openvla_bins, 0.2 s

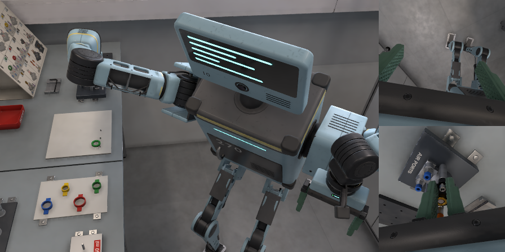R -420 -204 1513, -16 62 77, -55 59 -59, 14. L 318 215 838, -3 75 66, -85 -37 38, 110. Base. Camera 951, 3 -75 -66

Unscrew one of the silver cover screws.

127 128 127 114 182 194 32 128 128 128 128 128 128 255 128 128 128
